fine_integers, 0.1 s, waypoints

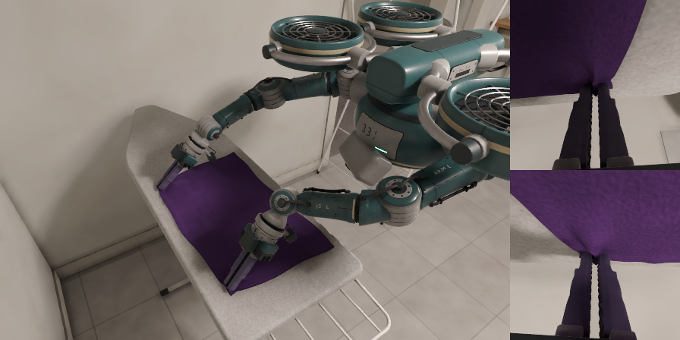R 557 -401 897, 70 -11 -70, 16 99 0, 6. L 550 14 897, 63 1 -77, -1 100 0, 6. Camera 756 437 1585, -43 -67 -61, -84 54 0
55701,-40144,89677,1936,23444,-747,600,54982,1381,89684,-132,24567,97,588

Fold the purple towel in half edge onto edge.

55534,-39806,89480,1931,23480,-804,749,54845,1081,89440,-106,24640,84,743
